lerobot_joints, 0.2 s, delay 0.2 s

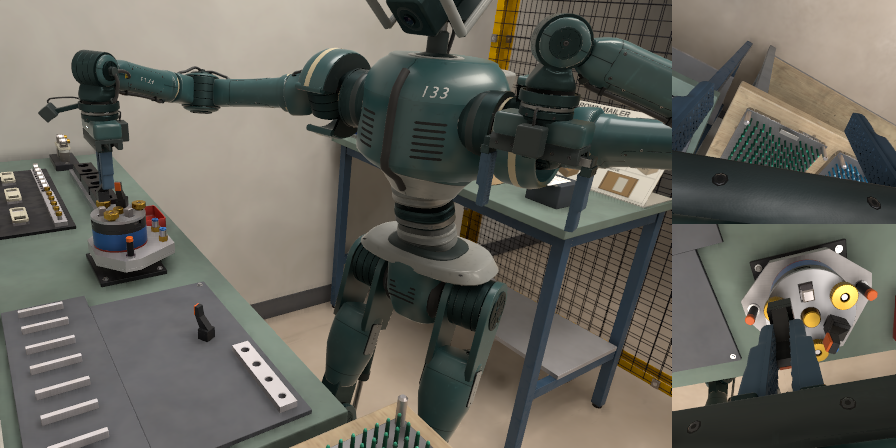R joints 67 71 -53 93 -97 105 35, 444 -442 191, 0 0 -100, -28 -96 0, 11. L joints 131 80 -94 137 -58 108 -118, 253 291 302, 0 0 -100, 0 100 0, 110. Torso joints 473. Base. Camera 934 519 536, -72 -58 -38, -64 76 6
{"right_j1.pos": 66.8, "right_j2.pos": 71.0, "right_j3.pos": -53.4, "right_j4.pos": 93.0, "right_j5.pos": -96.8, "right_j6.pos": 104.6, "right_j7.pos": 34.9, "right_grip.pos": 10, "left_j1.pos": 130.7, "left_j2.pos": 80.4, "left_j3.pos": -94.4, "left_j4.pos": 137.3, "left_j5.pos": -58.1, "left_j6.pos": 108.3, "left_j7.pos": -118.0, "left_grip.pos": 100, "t1.pos": 472.8, "forward.pos": 0.0, "left.pos": 0.0, "turn_left.pos": 0.0}

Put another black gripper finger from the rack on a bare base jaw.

{"right_j1.pos": 63.9, "right_j2.pos": 74.4, "right_j3.pos": -53.7, "right_j4.pos": 92.0, "right_j5.pos": -96.6, "right_j6.pos": 101.1, "right_j7.pos": 30.9, "right_grip.pos": 0, "left_j1.pos": 130.7, "left_j2.pos": 80.4, "left_j3.pos": -94.4, "left_j4.pos": 137.3, "left_j5.pos": -58.1, "left_j6.pos": 108.3, "left_j7.pos": -118.0, "left_grip.pos": 100, "t1.pos": 472.8, "forward.pos": 0.0, "left.pos": 0.1, "turn_left.pos": 0.0}
